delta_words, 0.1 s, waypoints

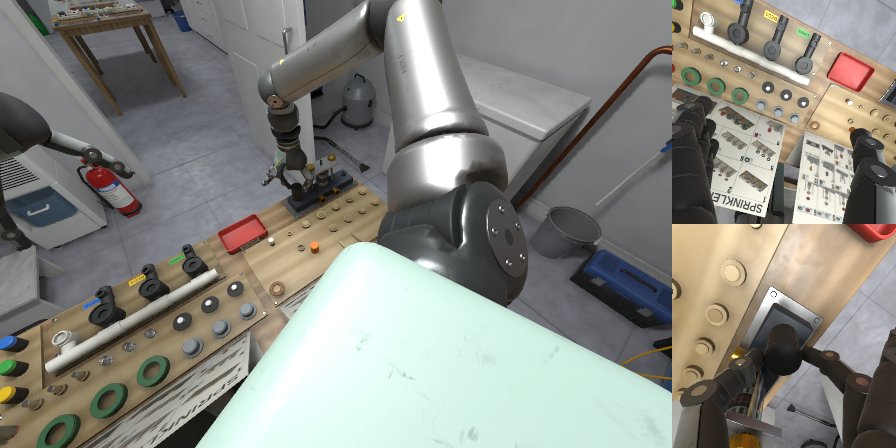R -126 539 573, 0 100 -1, -96 0 29, 34, tips 0 -28 145, 23 99 133, 0 24 147, -23 102 129. L -387 259 250, 0 100 0, 54 0 84, 126, tips 0 76 145, 23 -74 147, 0 -74 147, -23 -74 147. Camera 622, 0 79 62, 100 0 0

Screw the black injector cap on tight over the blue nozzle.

R right 0 tipaway 0 close 18t500513496i500497502m500482493r500494505 L down 1 tipaway 0
